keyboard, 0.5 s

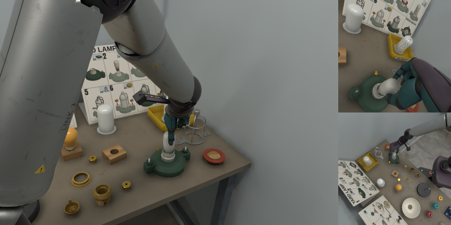R 30 442 620, 0 100 0, -2 0 100, 21, tips 14 21 124, 15 70 125, 7 45 69, -10 41 63, -22 41 56. Camera 558, 3 50 86, 100 -6 0

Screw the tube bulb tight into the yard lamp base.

> x8 thumb -20 10 0 index 19 -9 0
